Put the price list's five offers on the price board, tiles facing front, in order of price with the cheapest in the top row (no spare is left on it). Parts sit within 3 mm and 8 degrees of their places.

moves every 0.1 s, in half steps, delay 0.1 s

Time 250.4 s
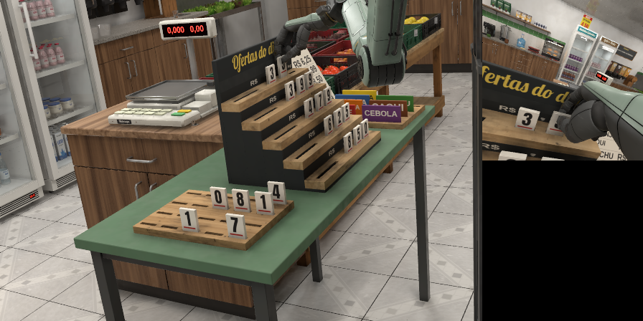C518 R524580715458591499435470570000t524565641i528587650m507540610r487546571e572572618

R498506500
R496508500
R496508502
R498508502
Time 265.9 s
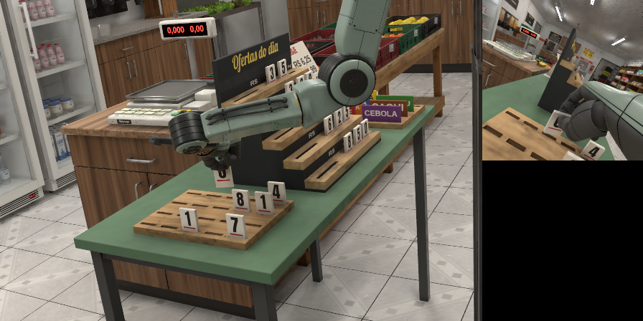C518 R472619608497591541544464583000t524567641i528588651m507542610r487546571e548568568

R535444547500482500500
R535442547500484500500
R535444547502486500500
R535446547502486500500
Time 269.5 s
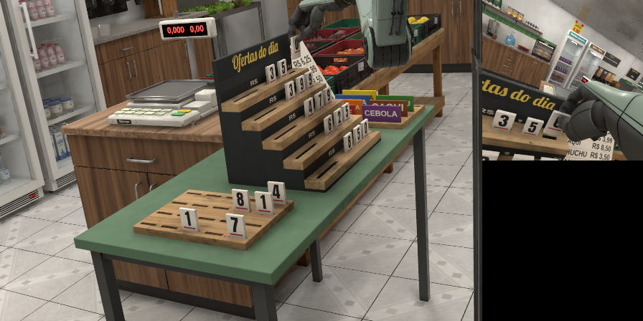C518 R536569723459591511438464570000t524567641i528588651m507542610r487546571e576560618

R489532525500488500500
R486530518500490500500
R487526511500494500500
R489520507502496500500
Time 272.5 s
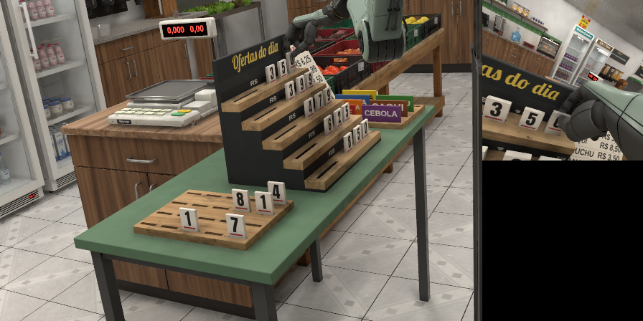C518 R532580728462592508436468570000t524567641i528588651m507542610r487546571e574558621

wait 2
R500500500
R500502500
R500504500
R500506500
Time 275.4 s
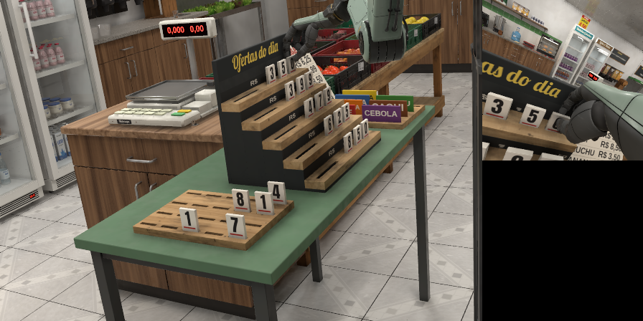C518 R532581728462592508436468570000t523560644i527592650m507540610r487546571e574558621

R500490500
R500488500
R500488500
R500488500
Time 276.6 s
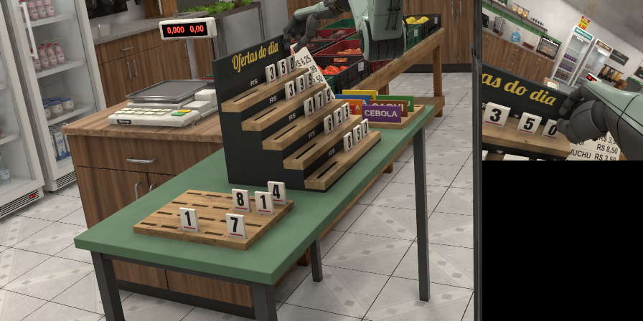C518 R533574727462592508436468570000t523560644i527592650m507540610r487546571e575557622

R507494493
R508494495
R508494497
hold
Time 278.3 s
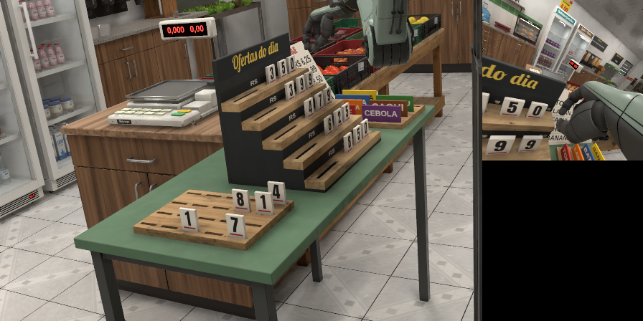C518 R550578730472595515457474586000t523560644i527592650m507540610r487546571e577561616

R549526523495530490500
R551526523495530492500
R553526525497530492500
R555526525495530492500
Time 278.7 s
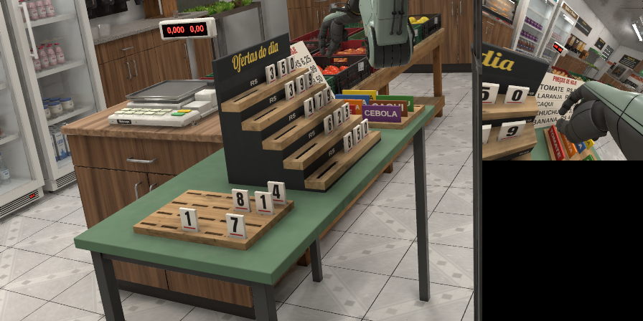C518 R561584735481597517476479595000t523560644i527592650m507540610r487546571e577561616

R555526523495532492500
R553524523495532492500
R550526521493530493500
R549526523493530495500
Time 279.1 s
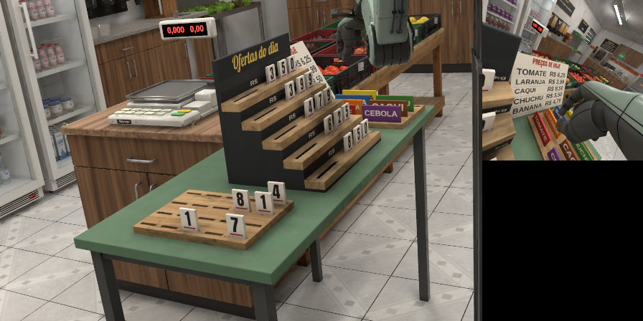C518 R574590741489598516498484599000t523560644i527592650m507540610r487546571e578559619

R549526527493532495500
R551528527493532495500
R551528523493532495500
R550528521493530495500
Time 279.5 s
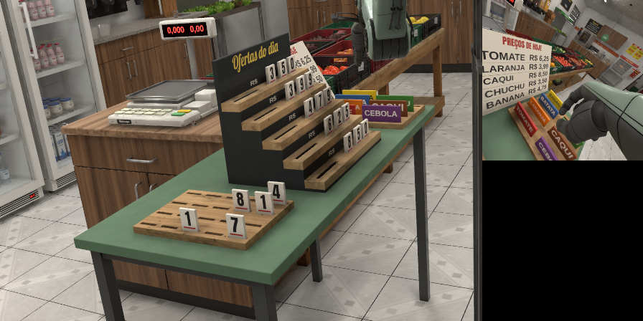C518 R585596746495599512521489597000t523560644i527592650m507540610r487546571e578556625

R548526521491530495500
R544522522492528497500
R538518520494524497500
R534518517494522497500
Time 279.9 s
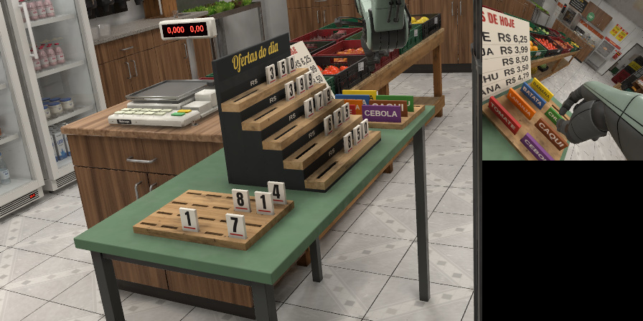C518 R596602750499600506541495591000t523560644i527592650m507540610r487546571e579550632

R526516513496520498500
R519514510498516498500
R513514505498512498500
R506512501498508500500
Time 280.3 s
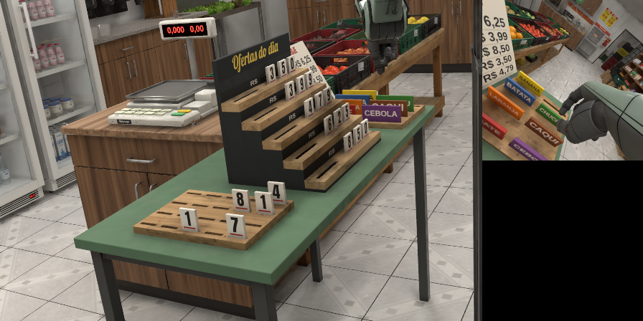C518 R601605753501600503553497585000t523560644i527592650m507540610r487546571e580546638

R502508502500506500500
hold
hold
hold
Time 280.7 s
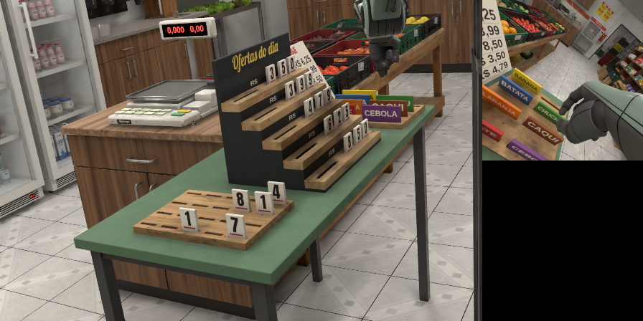C518 R602607753501600502556498583000t523560644i527592650m507540610r487546571e579546638

hold
R498500500
R496500500 B500500499
R498500500
B500500498
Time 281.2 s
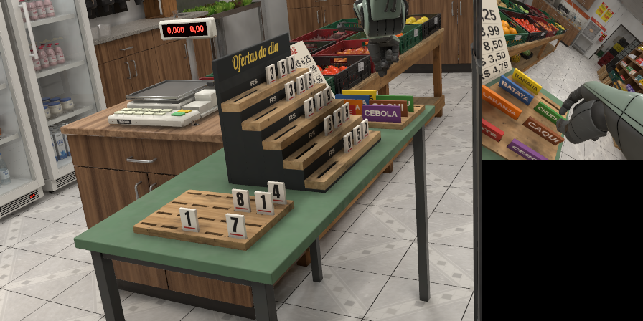C518 R602607753501600502556498583000t523560644i527592650m507540610r487546571e579546638

R500500498 B500500497
R496500498 B500500496
R492500501500498500500 B500500496
R492498501 B500500496
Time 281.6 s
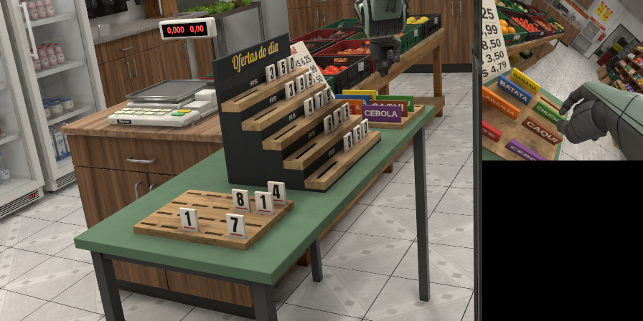C518 R603607753501600502557498582000t523560644i527592650m507540610r487546571e580546638

R492498501 B500500496
R490500499500498500500 B500500496
R488500499 B500500495
R486500499500498500500 B500500494
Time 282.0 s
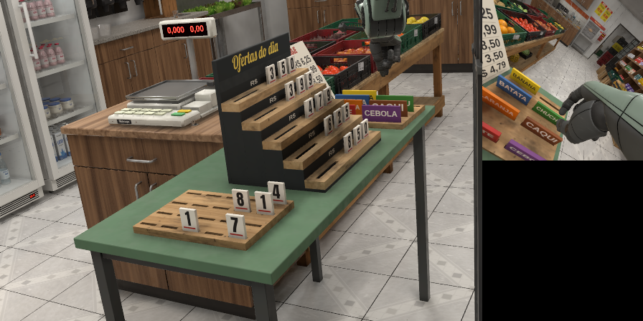C518 R603607753501600502556497583000t523560644i527592650m507540610r487546571e580546638

R486500501 B500500494
R486500501500498500500 B500500494
R484500502 B500500493
R484500500500498500500 B500500492
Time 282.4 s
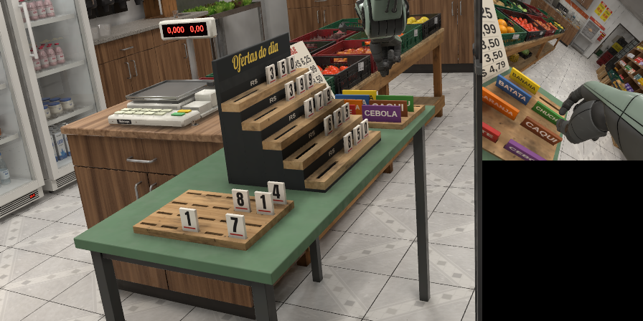C518 R603607753501600503557497582000t523560644i527592650m507540610r487546571e580546639

R484500500498496500500 B500500492
R480498500500496500500 B500500492
R476498502500496500500 B500500491
R476500500500496500500 B500500491
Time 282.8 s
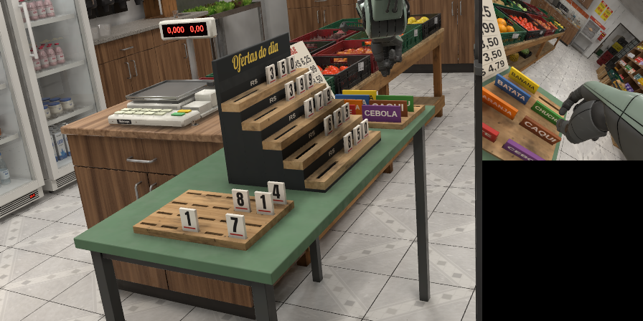C518 R604607753501600502557498582000t523560644i527592650m507540610r487546571e580547639

R478500502 B500500490
R478500500500496500500 B500500490
R476498502 B500500490
R472500501500496500500 B500500489
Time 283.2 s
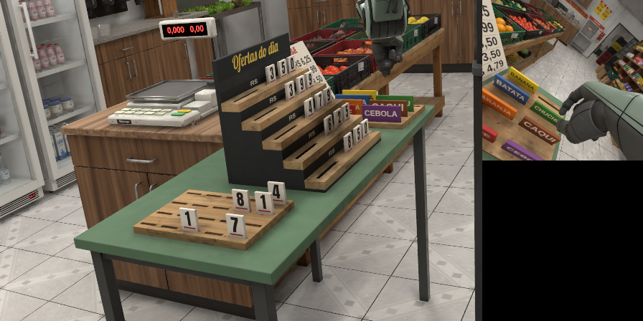C518 R605607753501600502557498582000t523560644i527592650m507540610r487546571e581547639

R470500501500496500500 B500500488
R472500501500496500500 B500500488
R472500501500496500500 B500500488
R470500501500494500500 B500500488
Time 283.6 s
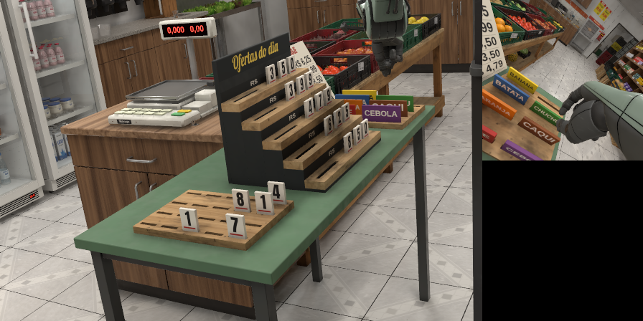C518 R605607753501600502558497582000t523560644i527592650m507540610r487546571e581548639

R466500501500494502500 B500500487
R466500501500494502500 B500500486
R466500501500494500500 B500500486
R464500502500496500500 B500500486
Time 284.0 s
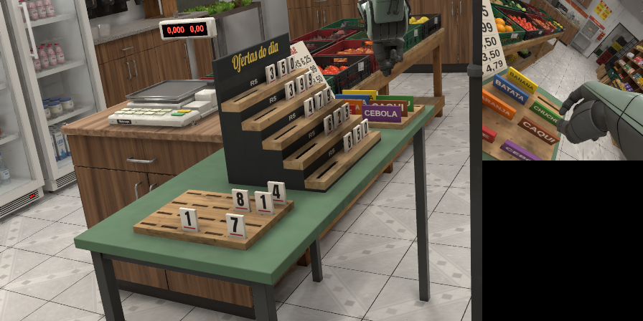C518 R605607753501600502557498582000t523560644i527592650m507540610r487546571e581548639

R464500502500496500500 B500500486
R462500502500494500500 B500500485
R462500502500494500500 B500500485
R462498502500494500500 B500500484
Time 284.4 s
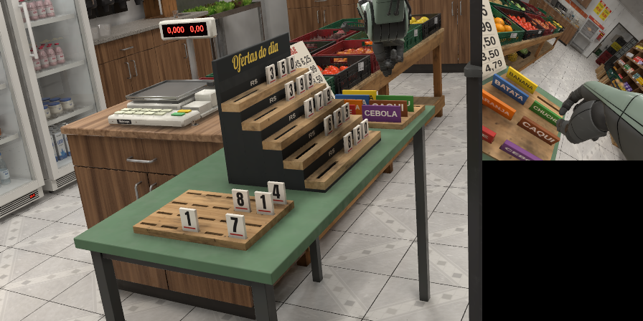C518 R605607753501600502558497582000t523560644i527592650m507540610r487546571e581549639

R460498502500494500500 B500500484
R460500502500494500500 B500500484
R458500502500492500500 B500500483
R456500502500492502500 B500500483
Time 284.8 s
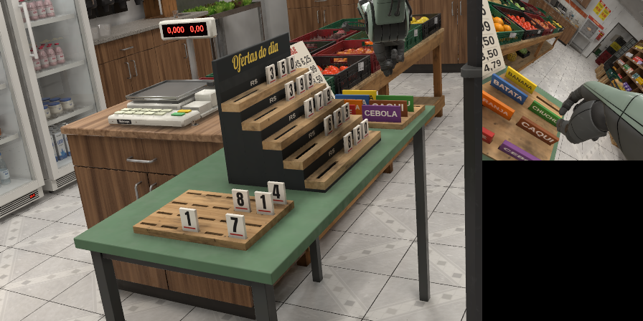C518 R606607753502600502558497582000t523560644i527592650m507540610r487546571e582550639

R454500503500494502500 B500500482
R454500503500494500500 B500500482
R454500503500492500500 B500500482
R452500501500492500500 B500500482
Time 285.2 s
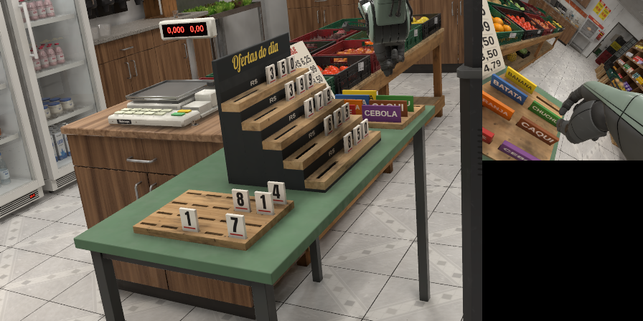C518 R606607753501600502558497581000t523560644i527592650m507540610r487546571e582550639

R452500501500492500500 B500500481
R452500503500492500500 B500500481
R452500503500492500500 B500500481
R448500503500492502500 B500500480
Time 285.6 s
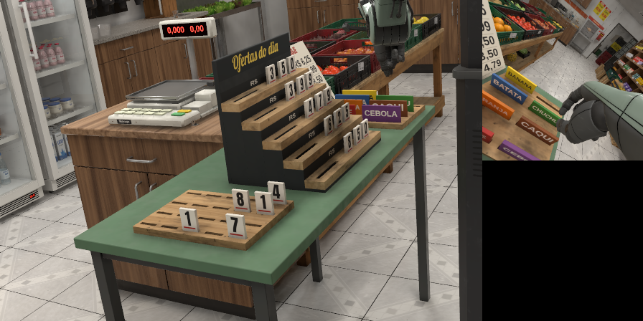C518 R606607753502600502558497582000t523560644i527592650m507540610r487546571e583551638

R448500503498492502500 B500500480
R450500503498492500500 B500500480
R448498503500492500500 B500500479
R446500502500492500500 B500500479
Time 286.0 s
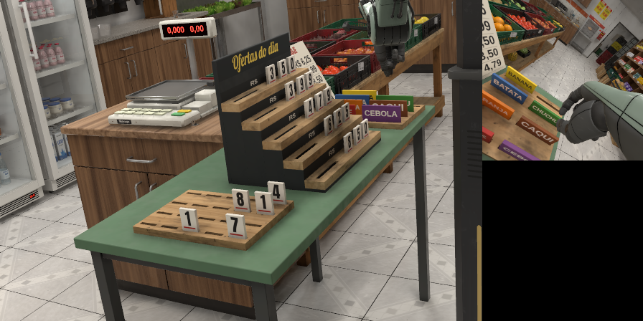C518 R607607753501600502558498582000t523560644i527592650m507540610r487546571e583552639

R446500502500492500500 B500500479
R444500504500492500500 B500500479
R444500504500492502500 B500500478
R442500504500492502500 B500500478
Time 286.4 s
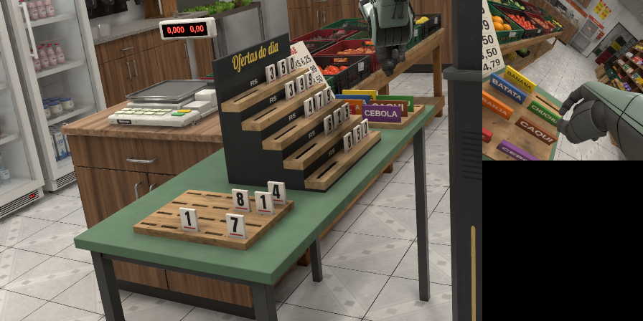C518 R606607753501600502558498581000t523560644i527592650m507540610r487546571e584552639

R444500502500490500500 B500500478
R442498502500490500500 B500500478
R440498504500492500500 B500500477
R442500504500492500500 B500500477
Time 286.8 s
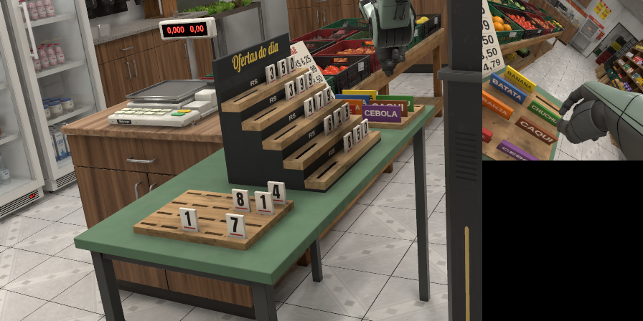C518 R607607753501600502558498582000t523560644i527592650m507540610r487546571e584553638

R440502502500490502500 B500500477
R440502502500490502500 B500500477
R440500502500490500500 B500500477
R438498504500490500500 B500500476
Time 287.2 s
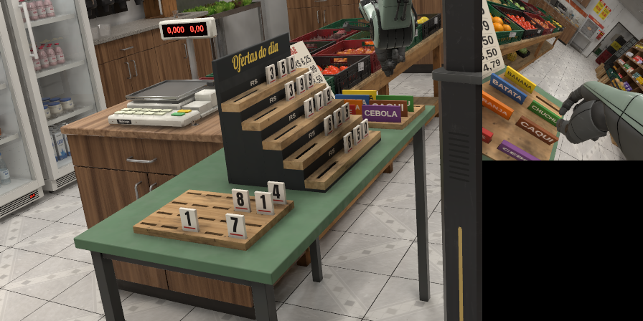C518 R607607753501600502558498581000t523560644i527592650m507540610r487546571e585554638

R438498504500490500500 B500500476
R438500504500490500500 B500500476
R436500503500490502500 B500500476
R436500503500490502500 B500500476
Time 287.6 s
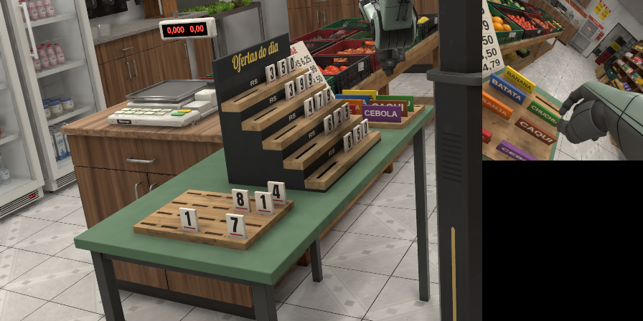C518 R607607753502600502558497581000t523560644i527592650m507540610r487546571e586554638

R436500505500490500500 B500500476
R436500505500490500500 B500500475
R436500503500490500500 B500500475
R436500503500490502500 B500500475
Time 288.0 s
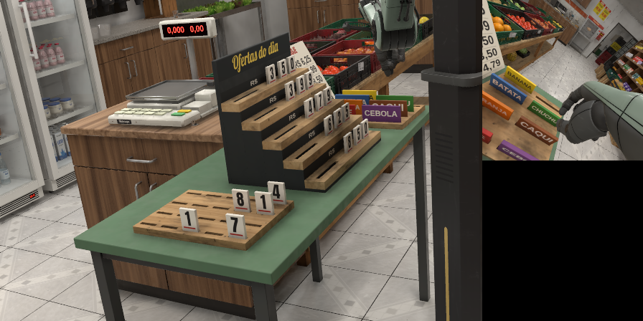C518 R607607753502600502558497582000t523560644i527592650m507540610r487546571e586555638

R434500503500490502500 B500500475
R434500503500490500500 B500500475
R432500503500490500500 B500500475
R432500505498490500500 B500500475
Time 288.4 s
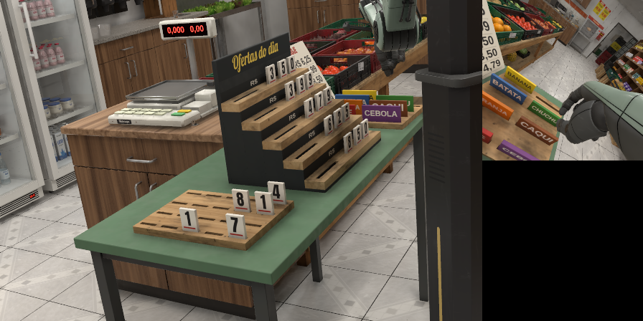C518 R607607753502600502558497582000t523560644i527592650m507540610r487546571e587555638

R434500505498490500500 B500500475
R434500503500490502500 B500500475
R434500503500490502500 B500500475
R434500503500490500500 B500500475
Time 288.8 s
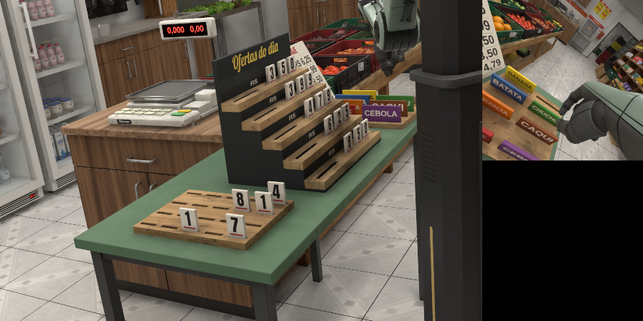C518 R606607752501600502558498581000t523560644i527592650m507540610r487546571e588556638

R434498505500490500500 B500500475
R434500505500488500500 B500500474
R434500505500488502500 B500500474
R434500503500490502500 B500500474
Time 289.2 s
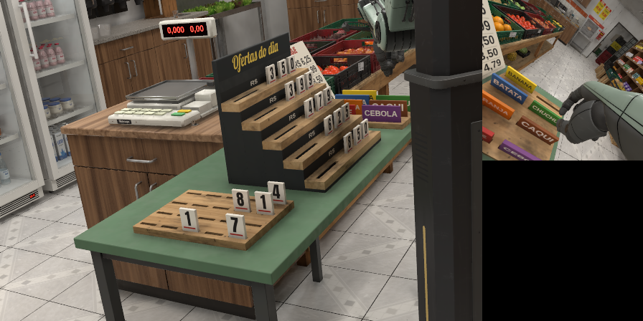C518 R606607753502600502558498582000t523560644i527592650m507540610r487546571e589556639

R432498503500490500500 B500500475
R430500503500490500500 B500500475
R430500503500490500500 B500500474
R434500503500490502500 B500500474
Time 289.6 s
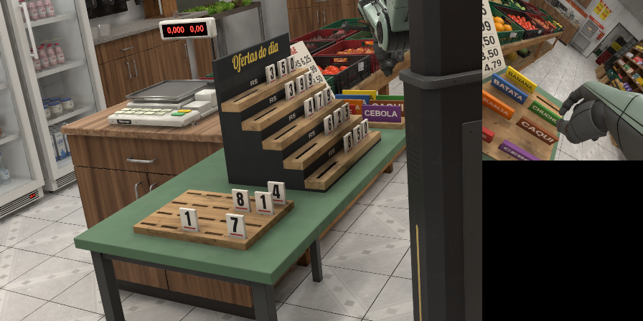C518 R606607753502600502558498582000t523560644i527592650m507540610r487546571e589556638

R434500503500490502500 B500500474
R432500503500488500500 B500500475
R432500503500488500500 B500500475
R432500503500490502500 B500500475
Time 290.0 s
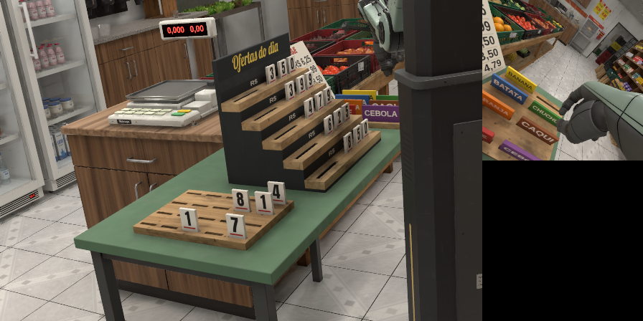C518 R606607753502600502557497582000t523560644i527592650m507540610r487546571e590556638

R432500503500490502500 B500500475
R434500503500490500500 B500500475
R434500503500490500500 B500500475
R434500503500490500500 B500500475
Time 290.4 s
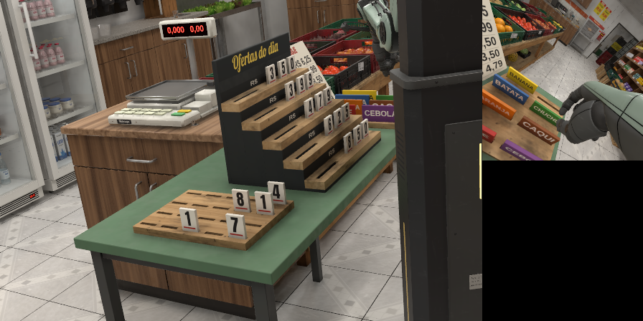C518 R605607753501600502558497582000t523560644i527592650m507540610r487546571e591556638

R434500503500490500500 B500500475
R434500503500490502500 B500501475
R436500505500490502500 B500501475
R434500503500490500500 B500501475
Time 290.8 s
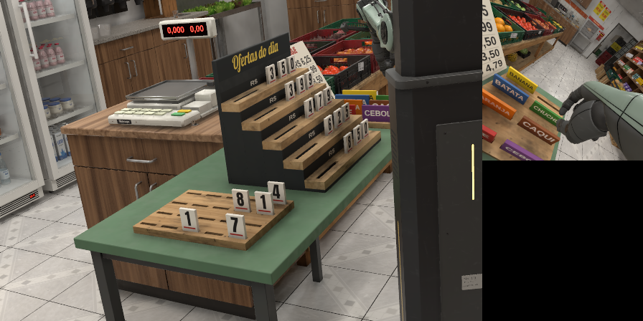C518 R605607753501600502558497582000t523560644i527592650m507540610r487546571e592556638

R434500503500488500500 B500501475
R434500503500488500500 B500501476
R436500503500490502500 B500501476
R436500503500490502500 B500501476
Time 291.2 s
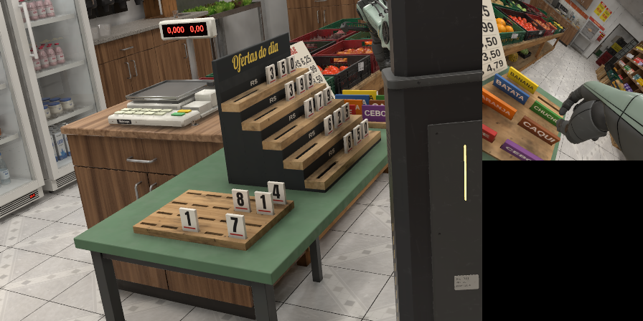C518 R604607753502600502557497582000t523560644i527592650m507540610r487546571e593556638

R436500503500490500500 B501501476
R436500505500490500500 B501501476
R436500505498490500500 B500501476
R438498502500490502500 B500501477
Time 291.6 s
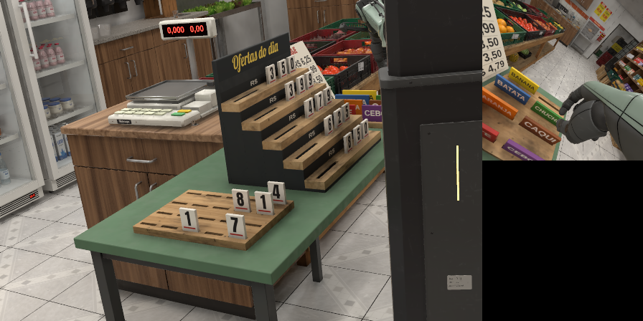C518 R604607753502600502557497582000t523560644i527592650m507540610r487546571e594556639

R438498502500490502500 B500501477
R438500502500490500500 B500501477
R440500502500492500500 B500501478
R438500502500492500500 B500501478
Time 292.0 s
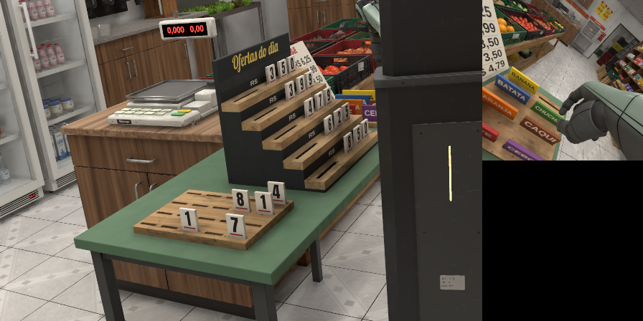C518 R604607753501600502557497582000t523560644i527592650m507540610r487546571e594556639

R438500502500490502500 B500501477
R442500502500490502500 B500501478
R444500502500490500500 B500501478
R442498502500490500500 B500501479
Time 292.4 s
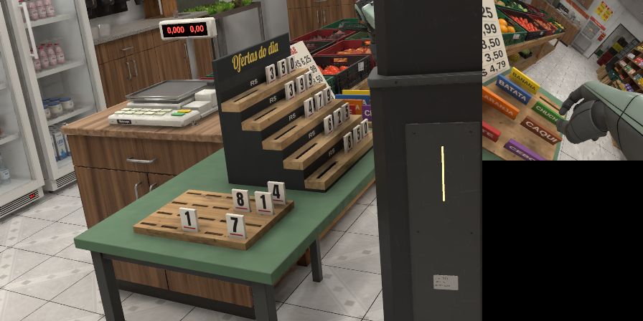C518 R603607753501600502556498583000t523560644i527592650m507540610r487546571e595555638

R440500502500492500500 B501501479
R440500502500492502500 B501501479
R444502502500492502500 B500501478
R450500501500492500500 B500501479
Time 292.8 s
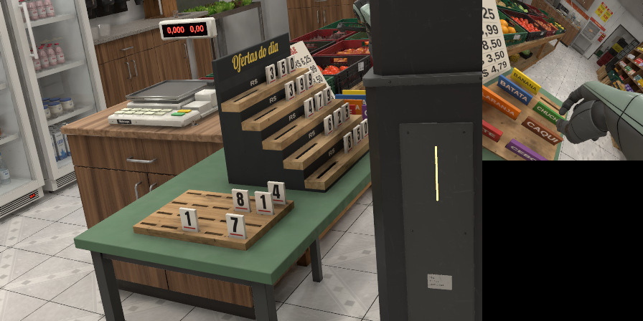C518 R602607753501600502556497583000t523560644i527592650m507540610r487546571e595555639

R446498502500490500500 B500501481
R444498502500490500500 B500501480
R444500502500492500500 B500501480
R446500503500492502500 B501501481
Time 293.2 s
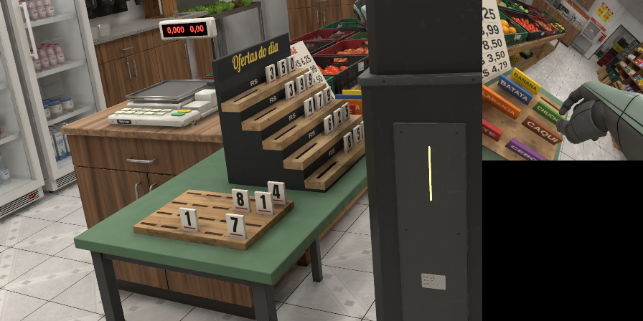C518 R602607753502600502556497583000t523560644i527592650m507540610r487546571e596555638

R450500503500492502500 B501501481
R450500501500492500500 B500501481
R452500501500492500500 B500501481
R450498501500492500500 B500501483
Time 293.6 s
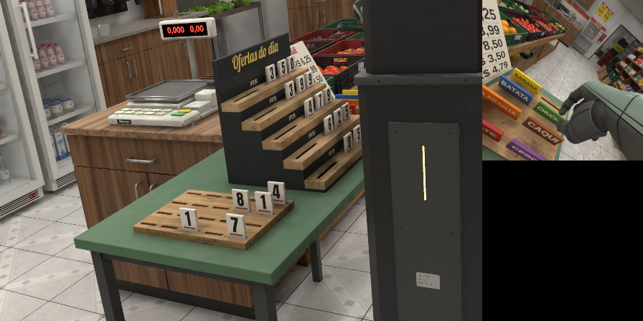C518 R602607753501600502556497583000t523560644i527592650m507540610r487546571e596554639

R450500501500492500500 B500501483
R450500501500492500500 B500501483
R454500503500494502500 B501501483
R458500502500494502500 B501501483
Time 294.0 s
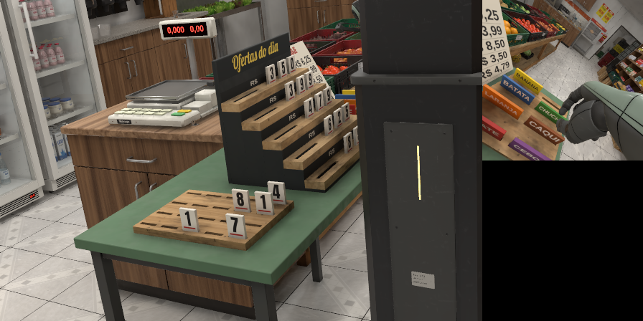C518 R600607753501600502555497583000t523560644i527592650m507540610r487546571e596554639

R458500500500494500500 B500501483
R458500500500492500500 B500501484
R456500500500492500500 B500501485
R454500501500494500500 B500501485
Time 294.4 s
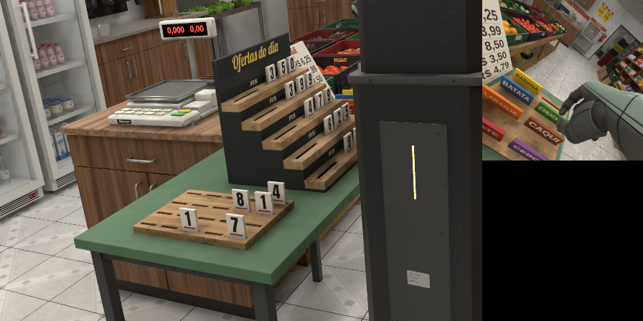C518 R600607753501600502555497583000t523560644i527592650m507540610r487546571e597553639

R460500500500494500500 B500501485
R462500502500494500500 B500501486
R462500502500494502500 B500501486
R460498500500494502500 B500501487
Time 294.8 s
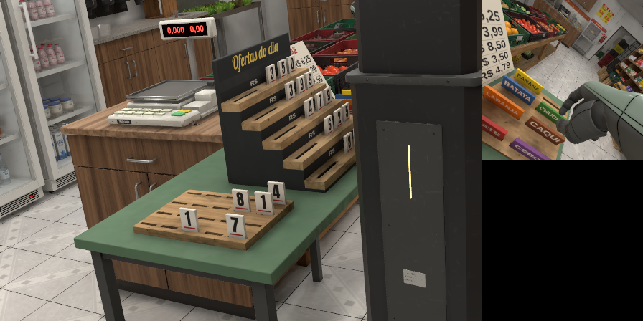C518 R600607753502600502555497583000t523560644i527592650m507540610r487546571e597553639

R462498500500494500500 B501501487
R464500502500494500500 B501501487
R466500501500494500500 B500501486
R470500501500496500500 B500501487
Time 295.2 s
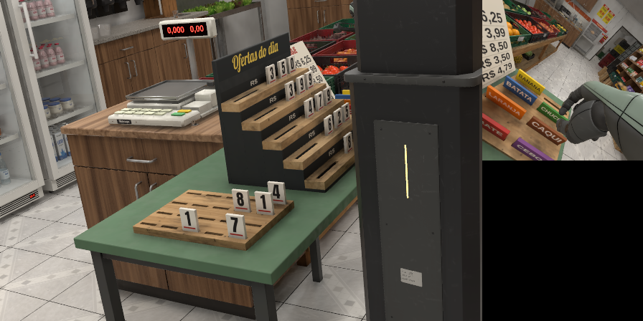C518 R599607753501600502555497584000t523560644i527592650m507540610r487546571e597552639

R468498499500496500500 B500501489
R464500500500494500500 B500501489
R466500501500494502500 B500501490
R470500501500496502500 B500501490
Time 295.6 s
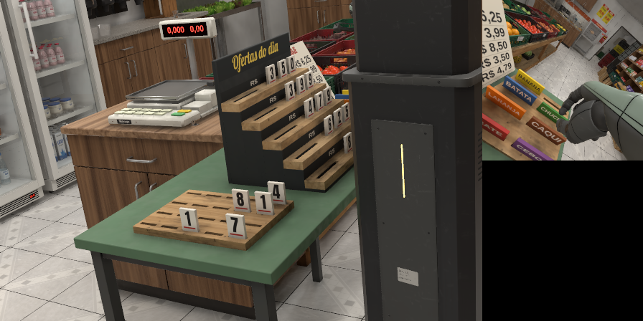C518 R598607753501600502554497584000t523560644i527592650m507540610r487546571e597552639

R474500501498496500500 B500501490
R476500500498496500500 B500501491
R474500501500496500500 B500501491
R474500499500496500500 B500501491
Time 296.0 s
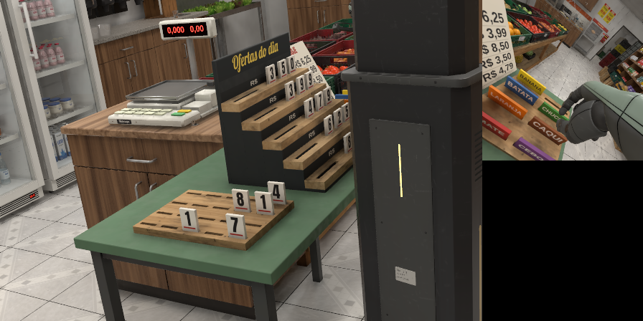C518 R598607753501600502554498584000t523560644i527592650m507540610r487546571e597551639

R476500498500496500500 B500501492
R478500500500496500500 B500501492
R480500500500496500500 B500501493
R480500500 B500501493
